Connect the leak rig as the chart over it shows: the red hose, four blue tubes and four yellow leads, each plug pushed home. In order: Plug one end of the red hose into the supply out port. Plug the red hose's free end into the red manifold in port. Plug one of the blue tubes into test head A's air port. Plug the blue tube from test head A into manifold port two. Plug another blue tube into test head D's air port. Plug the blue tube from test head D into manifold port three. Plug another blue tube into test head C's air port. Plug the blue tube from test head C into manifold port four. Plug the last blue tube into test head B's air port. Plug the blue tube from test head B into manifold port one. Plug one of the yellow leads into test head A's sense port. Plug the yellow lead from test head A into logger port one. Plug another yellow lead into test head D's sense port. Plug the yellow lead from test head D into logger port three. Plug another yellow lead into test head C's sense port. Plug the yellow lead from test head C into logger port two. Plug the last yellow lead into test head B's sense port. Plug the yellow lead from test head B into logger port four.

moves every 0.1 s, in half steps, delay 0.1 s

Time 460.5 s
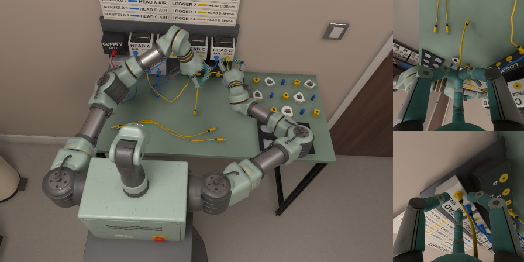C558 R546745493491515598412546485038t500472646i523513646m477514646e596724382 L515735456543590499423537552000t500508634i506496634m494496634e435709422

R540448422470498521500 L499496494498498500500
R545450423466498524500 L501496494498496500500
R541460428462498526500m499501500 L505496489494488501500
R537472432462498526500 L510498483492482501500
R528488437461496528500 L516498474488472501500
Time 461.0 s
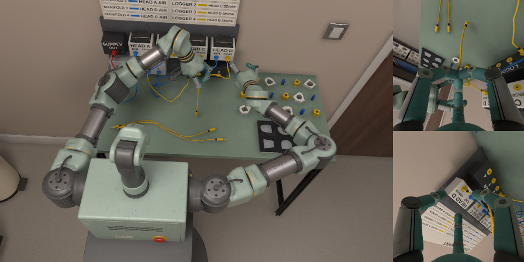C558 R556735476486537592406525476059t500463646i533519646m467519646e606711366 L516735455543590499421538547000t500508634i506496634m494496634e435708422

R524498443461496528500 L519498468484466502500
R525502445461498528500 L521498466482464500500
R525504445461498528500 L519500470482464500500
R525504445461498528500 L517506474486468499500
R525504445461496528500 L514510478490476499500
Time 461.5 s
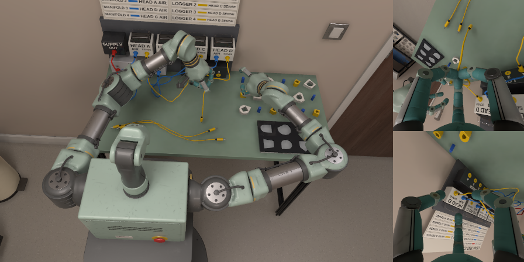C558 R563736463475557578404497471059t500463646i533519646m467519646e609706355 L521735449542591499412542521000t500508634i506496634m494496634e438710421

R525502445461496528500 L508516483494484501500
R525504445461498528500 L501520490496492500500e500512500
R519506446463498528500 L499522494498496500500
R515510448463498528500 L500522498
R505522451461496528500 L506522495
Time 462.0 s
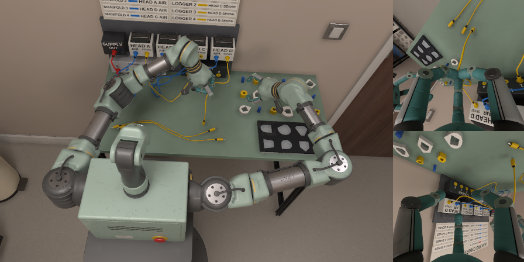C558 R568738451460570559408469474059t500463646i533519646m467519646e611706349 L522740447542591499410542511000t500508634i506496634m494496634e439714421

R496534456460496526500 L514518497
R482552464460496526500 L524512496
R473564471460498526500 L534506497
R465572473461498528500 L540502496
R463574474463498528500e490506537 L540500496e545478483
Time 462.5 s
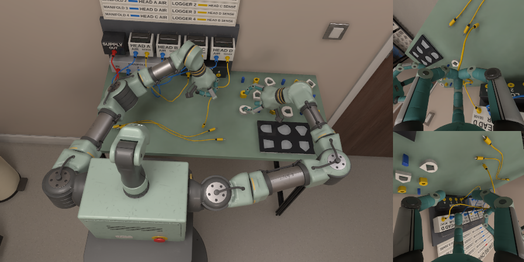C558 R566749443444574536418445485059t500463646i533519646m467519646e611707351 L528743447542591499410542511000t500508634i506496634m494496634e442716420

R461576474463498528500 L528500497e531480487
R461576474464498526500
R465570475466498524500
R470560479470498519500
R474552483476498517500e489538533 Le506500499
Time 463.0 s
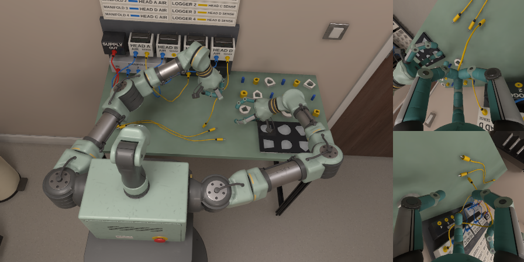C558 R558765437429569515431428502059t500463646i533519646m467519646e609711358 L532744447542591499410542511000t500508634i506496634m494496634e448713418

R483536488483500512500e492536521
Re495530511
hold
hold
hold
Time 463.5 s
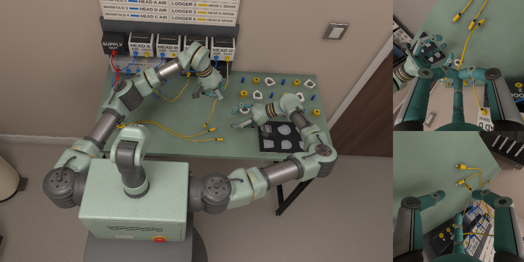C558 R555772435424565508436424509059t500463646i533519646m467519646e608716361 L532744447542591499410542511000t500508634i506496634m494496634e448713418

hold
R463508496497510490500t500503500i497499500m503498500
R431520493494518482500t500504500i496498500m504498500
R407530493494526477500t500504500i496498500m504498500
R405532496496528476500t500504500i496498500m504498500
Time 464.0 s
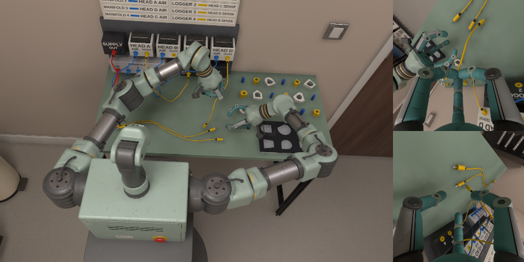C558 R549774435429570511432428515053t500466646i530517646m470517646e608716361 L533744447542591499410542511000t500508634i506496634m494496634e448713418

R409530499498526478500t500504500i496498500m504498500e486486538
R418526500498522482500t500500501i500499500m500499500
R424520504499516486500t500503500i495497499m505497499
R430518505497512488500t500502500i498499500m502499500 L498498496
R437512510t500504499i496498499m504498499
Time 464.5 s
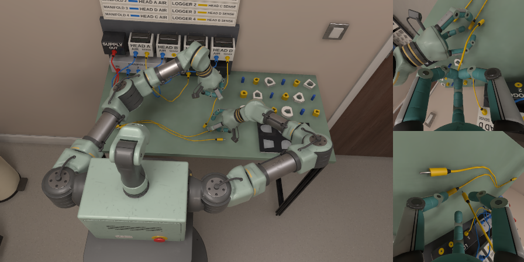C558 R532781435442579520426439528045t500469647i526515646m474515646e605713368 L532744447542591499410542511000t500508634i506496634m494496634e448712418

R447508511t500501500i501500501m499500501
R465506508i501500500
Ri501501501m499501501
hold
Rt500504500i497498500m504498500
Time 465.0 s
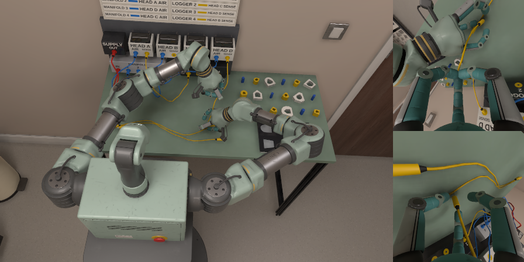C558 R522783438445581521425441531041t500472647i525514646m475514647e600713377 L532744447542591499410542511000t500508634i506496634m494496634e448713418

Rt500505500i496497500m505497500
Rt500505500i496497500m505497500
Rt500505500i496498500m505497500
Rt500505500i495498500m505497500
Rt500505500i495498500m505497500
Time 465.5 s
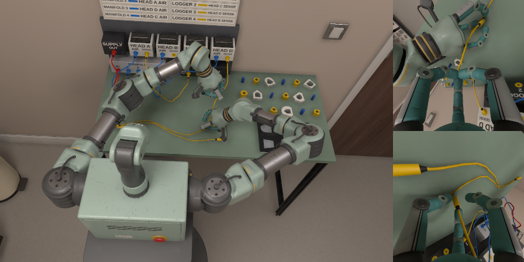C558 R522783438445581521425441531028t500478647i520511647m481511647e600713377 L532744447542591499410542511000t500508634i506496634m494496634e448712418

Rt500505500i495497500m505497500
Rt500505500i496497500m505497500
Rt500505500i495497500m505497500
Rt500505500i495497500m505497499
Rt500505500i495497500m506497499
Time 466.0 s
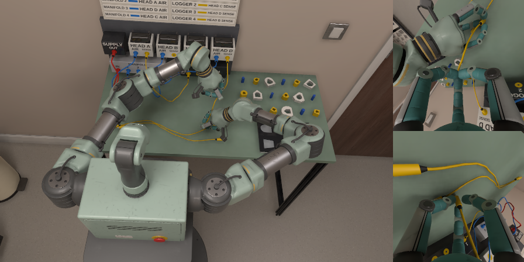C558 R523783438445581521425441531014t500486647i514508647m488507647e600713377 L532744447542591499410542511000t500508634i506496634m494496634e448713418

Rt500503500i495497500m501499500
Rt500503498i494497497m505497497
Rt500507495i490494493m511493493
Rt500509495i488493492m513493492
Rt500507496i491495494m510495494
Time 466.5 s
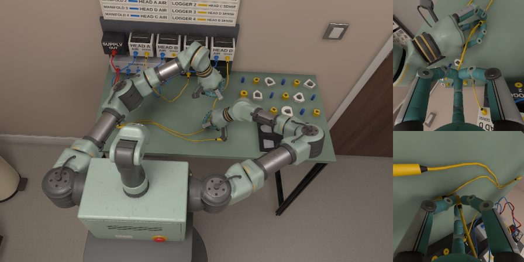C558 R523783438445581521425441531007t500488646i511506647m490505647e600713377 L532744447542591499410542511000t500508634i506496634m494496634e448713418

hold
hold
R512480503511494491500t500507497i490495495 L486494497504506500500
R527462507522486480500m510495494 L474492499508514499500
R535450509529482473500t500508496i490494494 L468490497510518497500
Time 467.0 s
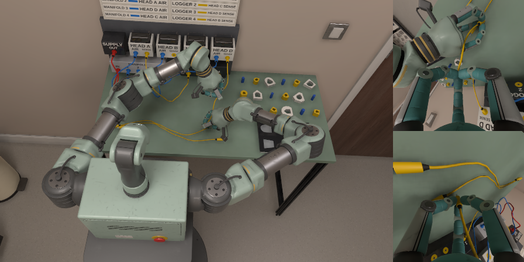C558 R524782438447582522423442527007t500488646i511506646m490505646e600713376 L532744447542591499410542513000t500508634i506496634m494496634e447713418

R537448508531480471500i489494494e508470481 L470490497510520497500
R537448510531480471500 L472490497510520497500
R539448512533480471500t500509496m511494495 L472490499510520499500
R536446514533482471500i488494493m511494494 L474490499510520499500
R530446515531482471500 L478490498510520497500
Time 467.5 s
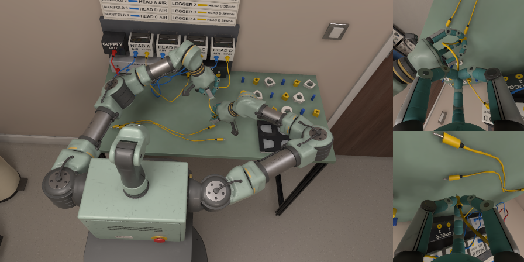C558 R533771441461585535410457503007t500489646i511506646m491505646e603707371 L525742447544590500414542529000t500508634i506496634m494496634e440713420

R522446518531480471500t500509495i487494493 L486490497510520497500
R518446522531480471500 L494490497510520497500
R517448524531480471500m512493493 L500488498510520497500
R517448526531482471500t500509495i487493492 L502490498510520497500
R517448528533482471500 L496490498512520497500
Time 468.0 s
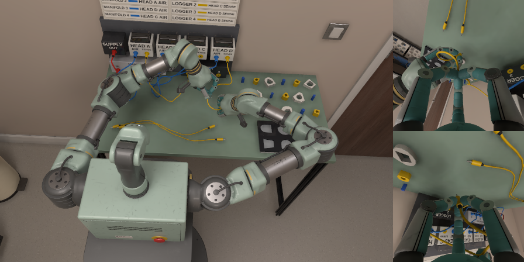C558 R539760447473582550404480481007t500489646i511506646m491505646e604704368 L524740447546589500421541545000t500508634i506496634m494496634e437713421

R517448528533482471500t500510495i486493492m513493492 L486490497512520499500
R515450527533480471500 L484488498512520499500
R515452527531480471500 L490488497510520497500
R515454525531480471500 L496490498510520497500
R514456523531482471500 L502490498510520497500
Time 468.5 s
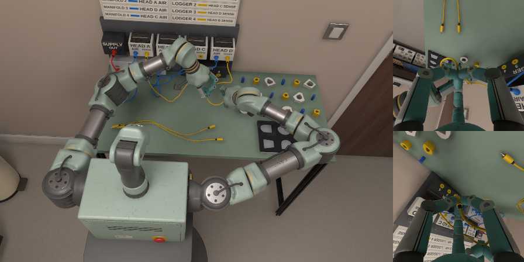C558 R542751453480574565406505466007t500489646i511506646m491505646e605703366 L522739447547588500428538559000t500508634i506496634m494496634e434711422

R514460519533482471500 L500490498510520499500
R514466517533480471500 L498488498510520499500
R512470517531480471500 L492488499512520497500
R512472517531480471500 L488488499512520497500
R510474517531482471500 L486488497510520497500
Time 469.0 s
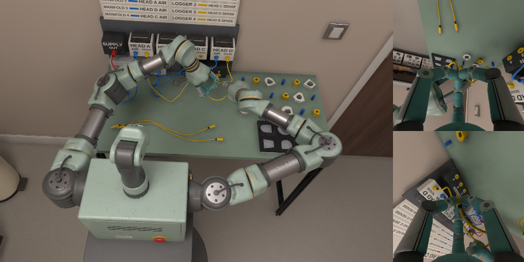C558 R546742459485559580418537457007t500489646i511506646m491505646e606704364 L522737448548588499440533573000t500507634i506496634m494496634e434710422

R510474517533482471500e507508487 L486488497510520497500
R512472517533480471500 L486490499510520497500
R514472517533480471500 L486490499510520497500t500484487m520512480
R514472517531480473500 L488490497510520499500t500493496i489507491m511507491
R512476515529482471500 L488490497510518499500t500516509i512494508m488494508
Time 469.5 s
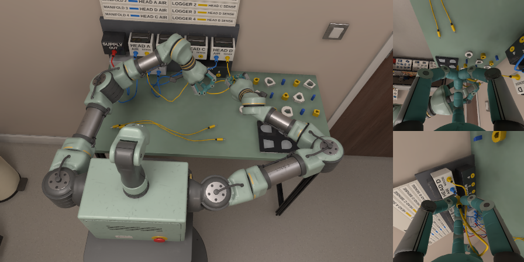C558 R549736463484541590435564459007t500489646i511506646m491505646e608706360 L520735448550587498453529583000t500508634i506496634m494496634e430709423

R507480509523488472500 L492492499508512499500t500533512i530484512m471483512
R502486504515494470500 L492492499t500536511i534481512m467481512
R500490500509500471500 L492488499i523487506m477486506
R498492498507502471500 L486478497i510494501m490494501
R498494496507504471500 L478462498
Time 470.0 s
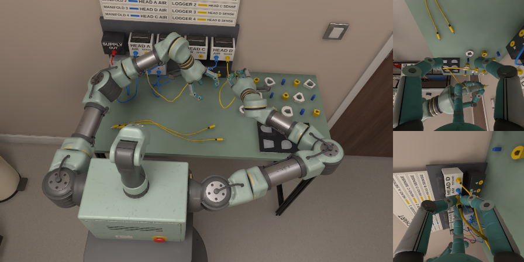C558 R551733465486532593454582465007t500489646i511506646m491505646e608708359 L518733448550587499459525587071t500544647i537479647m463478647e429708423

R500494496507504471500 L470444497
R500496496507502471500 L459430496500502500500
R496496496507502473500 L451422495502504502500
R483500494506502475500 L444428488503510506500
R469502491506502477500 L444442480507516509500
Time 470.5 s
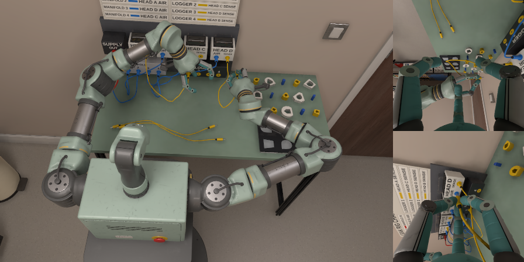C558 R551733465494529595472591470007t500489646i511506646m491505646e607707362 L511721448550587498460525588074t500545646i539477647m461477646e424700423

R450510485504502481500 L443462470508524515500
R434516481503502488500 L444480459510528519500e479466494
R417520478501502492500e461496576 L445490453512532523500
R407524477501502494500 L447498451513534525500
R403530480501500494500 L449500453513536525500
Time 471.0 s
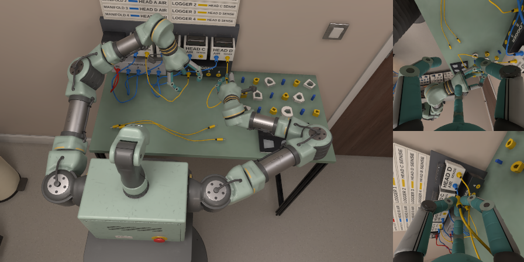C558 R539737462499528596482594472007t500489646i511506646m491505646e603707372 L499715441538593497475513596074t500545646i539477647m461477646e417691421

R406542485501500494500 L451502453513536525500
R416556500501500494500 L451500453512534523500
R427570515501500494500 L451498455512532523500
R441584530501500494500 L465498467508524515500
R454592541501500494500e437558557
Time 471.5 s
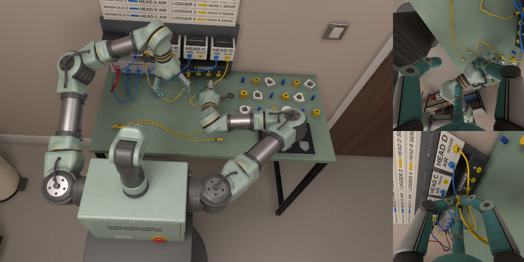C558 R521748462500527596486595473007t500489646i511506646m491505646e589713392 L488715431520598499499502600074t500545646i539477647m461477646e412683419

R467590550501502494500e448550545
R480582556e453536537
R494566563502500496500
R511552567
R527540568i487492492m513494493
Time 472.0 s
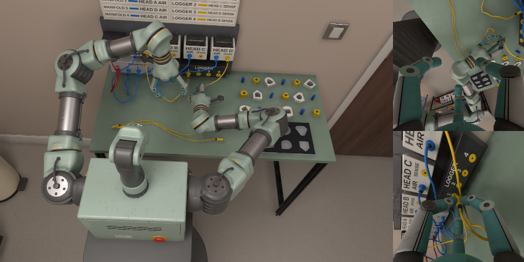C558 R516767475502526597490596474007t500489646i511506646m491505646e578723401 L487715430518598498503501600074t500545646i539477647m461477646e412681418

R538530562m513493492 L498498496502500500500
R546524558
R547520551
R534512535
hold
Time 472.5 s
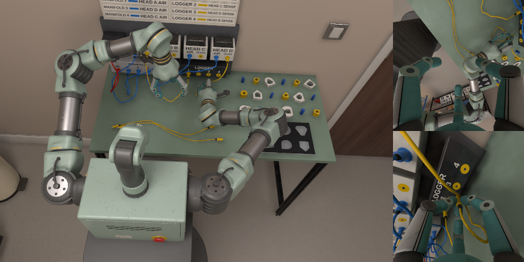C558 R524773487501526597490596475007t500489646i511506646m491505646e578724402 L487715430518598499503500600074t500545646i539477647m461477646e411681418

hold
hold
hold
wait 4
R492492499498500484500
R484486500499500470500
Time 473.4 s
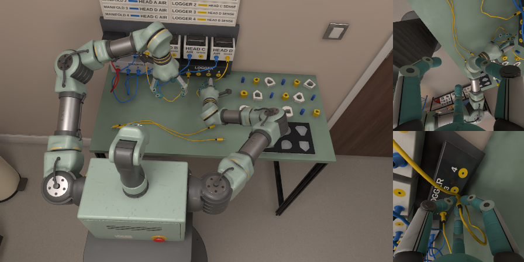C558 R526774489501526597490596474007t500489646i511506646m491505646e578724401 L487715430518598499503500600074t500545646i539477647m461477646e411681418

R478482500500500458500e461472532
R478482500500500456500e457476532
R478482502499500454500
R480482502499500454500
R486486501497502454500
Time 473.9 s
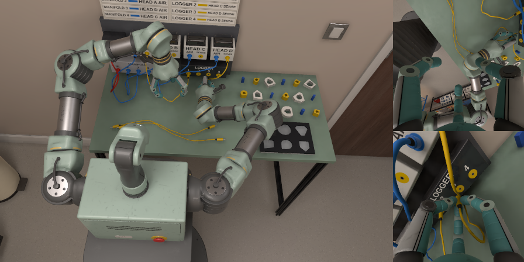C558 R523772490508525596517595474007t500489646i511506646m491505646e572719406 L487715430518598499503500600074t500545646i539477647m461477646e411681418

R492490503497502454500
R498496504500500458500e475498515
R502502504500500464500e485516508
R510508501499500472500
R514510501500500480500
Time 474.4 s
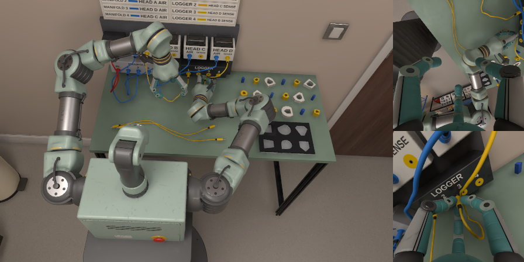C558 R521770491516522596544585473007t500489646i511506646m491505646e566718410 L487715430518598499503500600074t500545646i539477647m461477646e411681418

R518514498
R518518496
R514512497
hold
hold
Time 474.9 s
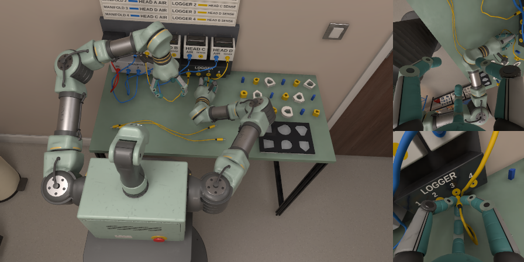C558 R525774491518521596554580473007t500489646i511506646m491505646e566721410 L487715430518598499503500600074t500545646i539477647m461477646e411681418

hold
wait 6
R499502506510494499500
R499506514518488500500e502532496
R500506516518490500500e503538494
R499502512510494499500e503532494
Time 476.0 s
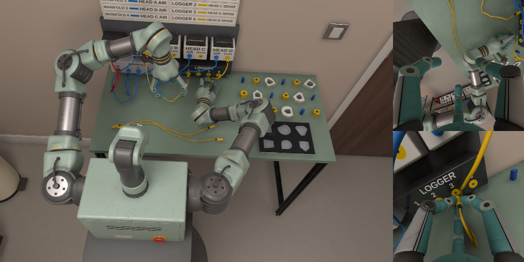C558 R526775493515516598555581478007t500489646i511506646m491505646e567723409 L487715430518598499503500600074t500545646i539477647m461477646e411681418

R499496510e496514500
R499496508
hold
R498496504
hold
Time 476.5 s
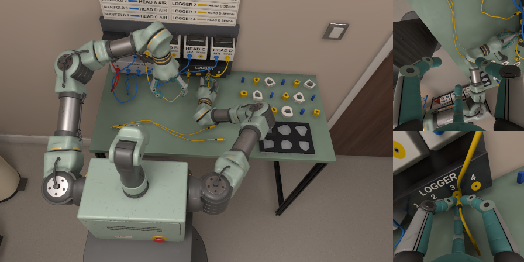C558 R526775495513512598555581483007t500489646i511506646m491505646e567726408 L487715430518598499503500600074t500545646i539477647m461477646e411681418

hold
hold
R499496508t500512494i483491490m516491490
R500496518t500519489i475486482m525486482
R499496526t500522486i472484478m528484478
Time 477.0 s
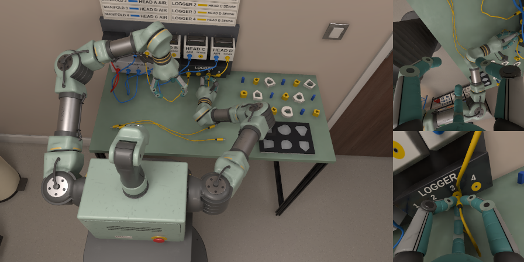C558 R526775496513512598555581483006t500489646i511506646m491505646e567726409 L487715430518598499503500600074t500545646i539477647m461477646e412681418

R499496526m528484477
R500496524i472484478
hold
R499498512
R499498508
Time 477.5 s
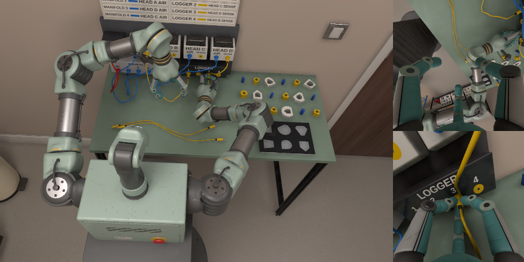C558 R526775498513512598555581483005t500490645i511506646m492505645e565726409 L487715430518598499503500600074t500545646i539477647m461477646e412681418

R500498504
R500498498
R500498498
R500498498
hold
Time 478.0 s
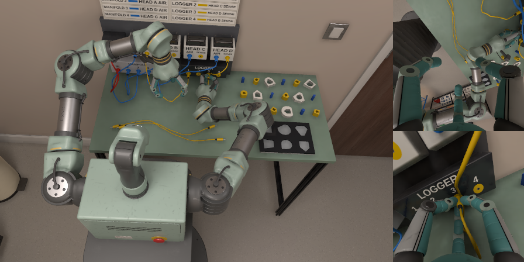C558 R526775498513512598556581483005t500490645i511506646m492505645e566726409 L487715430518598499503500600074t500545646i539477647m461477646e412681418

hold
Rm527485478
Rt500513492i480489486m519489486
Rt500499498i496498496m502499496
Rt500489501i508505500m490506500
Rt500488502i509506501m488507502
Rt500489502i510507502m489507502
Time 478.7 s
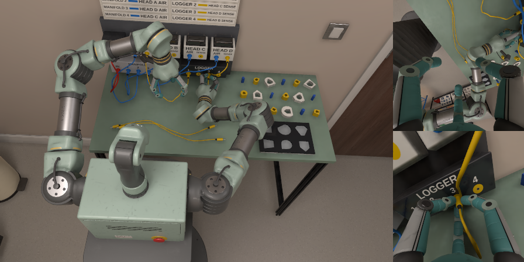C558 R526775498513512598555581483015t500483645i514508645m487507645e566726409 L487715430518598499503500600074t500545646i539477647m461477646e412681418

Rt500496501i505503501m495503501
Ri501501500
hold
Ri499499500m501500500
hold
R498496496498502500500
R497494494494504501500
R497492492492504501500
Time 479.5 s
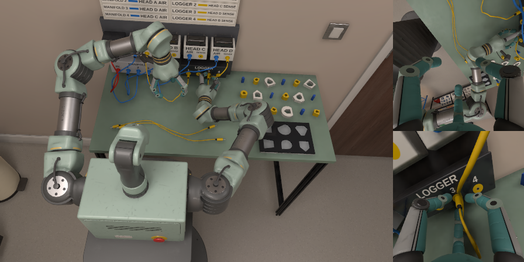C558 R526775498513512598555581483030t500477647i520511646m480512646e566726409 L487715430518598499503500600074t500545646i539477647m461477646e412681418

R497492492492504501500
hold
hold
hold
Rt500505500i497498500m503498500
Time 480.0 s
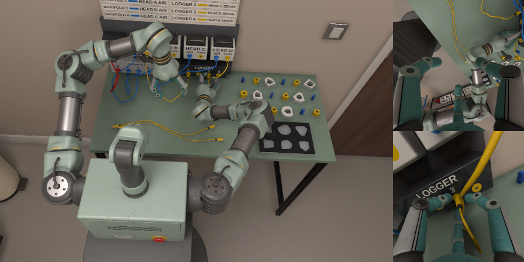C558 R526775497515517597554581478030t500477647i520511646m480512646e566724409 L487715430518598499503500600074t500545646i539477647m461477646e411681418

Ri496498500
Rt500505500i496498500m504498500
Rt500505500i496498500m504498500
Rt500505500i496498500m504498500
Rt500505500i496498500m504498500
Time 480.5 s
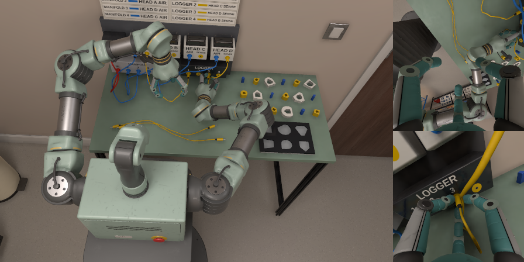C558 R526775497515517597554581478018t500484647i515509647m485509646e566724409 L487715430518598499503500600074t500545646i539477647m461477646e412681418

Rt500505500i496497500m504498500
Rt500506500i495497500m504497500
Rt500500499i495497499m504497500
Ri494496499m500499500
Ri493496499m500500499
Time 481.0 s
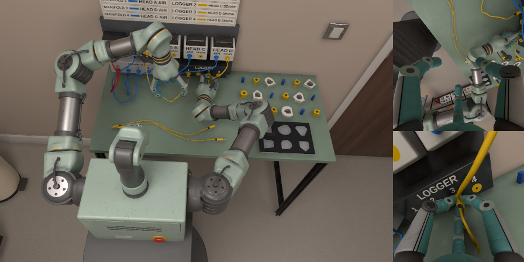C558 R526775497515517597554581478010t500487647i511507648m489507647e566724409 L487715430518598499503500600074t500545646i539477647m461477646e412681418

Rt500507497i493496496m507496496
Rt500516493i483491488m518490489
Rt500522488i475486480m526485482
Rt500518490i478488484m522487485
hold
Rt500518490i477487483m522487484
R499496506m523487484
R497496514t500519489i476486482m523486483
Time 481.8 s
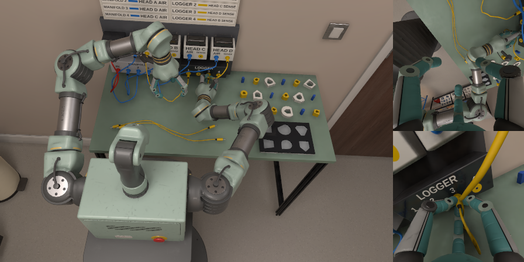C558 R526775498515517597554581478006t500489646i509505647m490506646e566724409 L487715430518598499503500600074t500545646i539477647m461477646e411681418

R497496514t500520488i475485480m525485481
Rt500522487i473484478m527484479
Rt500523486i471483476m529483477
R501498508
R500498502
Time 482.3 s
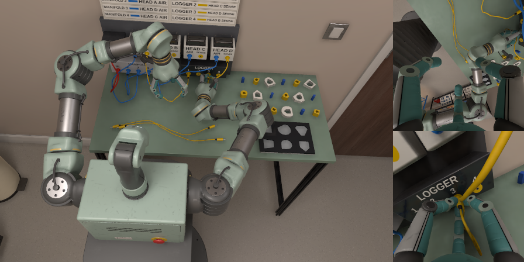C558 R526775498515517597554581478005t500491646i509506647m491507646e565724410 L487715430518598499503500600074t500545646i539477647m461477646e412681418

R500498498
R500498496
hold
hold
hold
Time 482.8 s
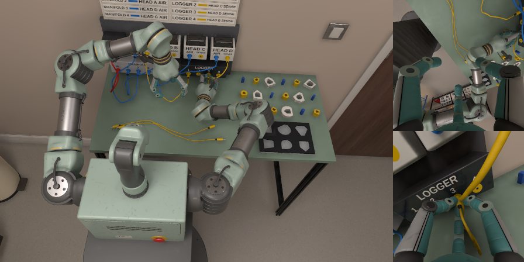C558 R526775498515517597554581478005t500490646i509506647m491506646e566724409 L487715431518598499503500600074t500545646i539477647m461477646e412681418

Rt500520487i474485479m525485480
Rt500506494i489493490m511493491
Rt500489500i507503498m493503499
Rt500484501i513507500m487507501
Rt500484502i514509501m485509502
Rt500491501i510506502m490506502
